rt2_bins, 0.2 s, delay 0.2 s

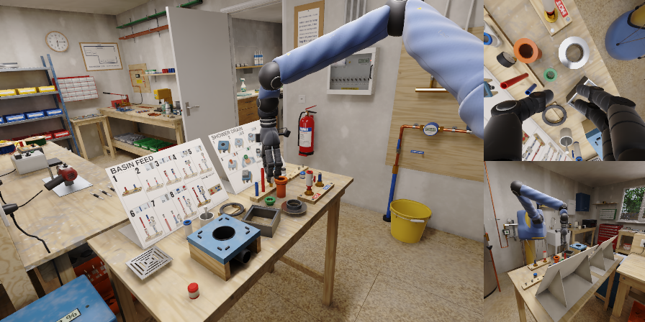R 435 -796 170, 1 4 -100, -8 100 4, 39, tips 0 -31 177, 15 30 178, -15 30 178. Base. Camera 639 89 560, -10 -93 -35, -99 14 -7

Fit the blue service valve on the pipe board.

0 157 136 123 126 128 162 190 128 128 128 128 128 128 128 128 128 128 128 128
